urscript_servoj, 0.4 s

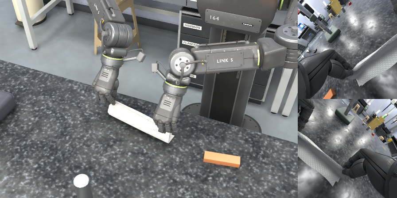R joints 112 52 -119 101 76 -60 60, 570 -252 82, -14 1 -99, 99 -10 -14, 0, tips 12 33 105, 18 41 105, 5 42 105, -11 38 102, -23 39 92. L joints 93 3 -96 70 68 -72 67, 596 -79 67, -13 1 -99, -99 9 13, 0, tips 13 -32 105, 18 -42 106, 4 -41 106, -11 -38 103, -23 -40 92. Torso joints 656. Camera 1239 143 836, -66 -27 -70, -38 93 0
servoj([1.9598, 0.9023, -2.0760, 1.7634, 1.3179, -1.0454, 1.0510]) # right
rq_move(255) # right
set_thumb([0.012, 0.033, 0.105]) # right
set_index([0.018, 0.041, 0.105]) # right
set_middle([0.005, 0.042, 0.105]) # right
set_ring([-0.011, 0.038, 0.102]) # right
set_little([-0.023, 0.039, 0.092]) # right
servoj([1.6219, 0.0497, -1.6824, 1.2154, 1.1807, -1.2512, 1.1614]) # left
rq_move(255) # left
set_thumb([0.013, -0.032, 0.105]) # left
set_index([0.018, -0.042, 0.106]) # left
set_middle([0.004, -0.041, 0.106]) # left
set_ring([-0.011, -0.038, 0.103]) # left
set_little([-0.023, -0.040, 0.092]) # left
set_torso([0.656])

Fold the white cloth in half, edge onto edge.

servoj([2.0191, 0.9731, -2.0744, 1.9196, 1.2969, -1.1181, 1.1313]) # right
rq_move(253) # right
set_thumb([0.016, 0.058, 0.093]) # right
set_index([0.016, 0.026, 0.098]) # right
set_middle([0.004, 0.034, 0.101]) # right
set_ring([-0.011, 0.039, 0.103]) # right
servoj([1.7088, 0.0959, -1.7608, 1.3686, 1.2484, -1.2386, 1.2551]) # left
set_thumb([0.016, -0.057, 0.093]) # left
set_index([0.016, -0.027, 0.098]) # left
set_middle([0.004, -0.034, 0.101]) # left
